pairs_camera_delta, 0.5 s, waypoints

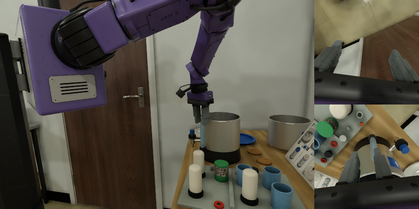R 182 66 731, 14 96 23, -58 -11 81, 30. L -339 -80 1057, 5 98 17, -63 -10 77, 94. Base. Camera 398, -6 -98 -17

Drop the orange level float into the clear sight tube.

R: position x=-3 y=+113 z=+1 rotation rx=+2.3 ry=-3.0 rz=-3.7 grip=-6 | L: position x=+0 y=+0 z=+0 | base forward=+0 left=+0 turn_left=+0.0
